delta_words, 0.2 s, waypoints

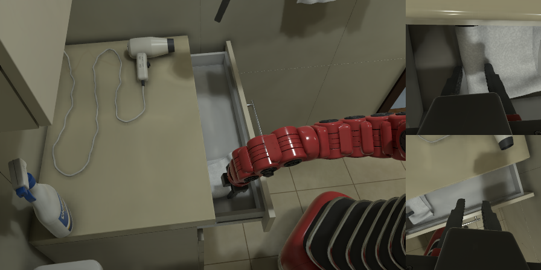R 48 578 815, -30 95 9, 29 0 96, 26. L 78 966 475, -13 97 18, -21 -21 95, 34. Camera 992, 0 82 58, 100 0 0

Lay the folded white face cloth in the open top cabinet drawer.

R right 0 L right 2 up 50 tipaway 0
